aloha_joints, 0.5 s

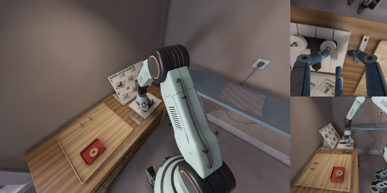R joints 0 37 101 0 34 -94, 493 -3 111, 0 0 -100, -7 100 0, 53, tips 0 -35 146, 29 17 146, -30 17 146. Torso joints 282. Base. Camera 43 177 790, 60 -27 -75, -42 -91 0
[0.006, 0.651, 1.766, 0.004, 0.593, -1.647, 0.38, 0.000, -0.035, 0.146, 0.029, 0.017, 0.146, -0.030, 0.017, 0.146, 0.282, 0.000, 0.000, 0.000]

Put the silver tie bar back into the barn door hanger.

[-0.084, 0.634, 1.823, -0.017, 0.559, -1.681, 0.32, 0.000, -0.030, 0.146, 0.025, 0.014, 0.146, -0.026, 0.016, 0.146, 0.282, 0.000, 0.000, 0.000]
